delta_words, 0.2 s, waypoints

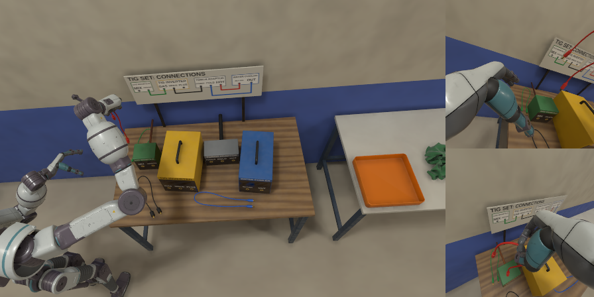R -643 1166 948, -27 93 23, 68 2 73, 0, tips 25 48 133, 28 66 136, 9 56 78. L -920 1443 804, 76 61 23, 26 5 -96, 119, tips 21 14 152, 30 -130 154, 6 -130 154. Base. Camera 1807, -6 86 51, 100 6 0

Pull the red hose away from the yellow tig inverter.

R away 1 open 1t502519488i504480486m500499500 L away 1t500500500i500500500m500500500 B485481512
